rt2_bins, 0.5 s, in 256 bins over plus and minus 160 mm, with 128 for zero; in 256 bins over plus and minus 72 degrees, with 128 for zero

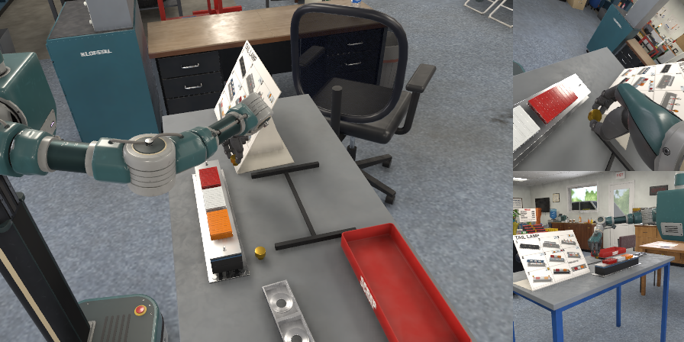R 558 95 113, 0 0 -100, -43 90 0, 19, tips 15 31 123, 24 65 125, 5 64 124, -10 43 56, -22 42 51. Base. Camera 569 -887 828, 4 78 -62, 99 -9 -5

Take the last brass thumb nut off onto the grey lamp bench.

0 131 128 69 128 129 126 245 128 128 128 128 128 128 128 128 128 128 128 128 128 128 128 128 128 128
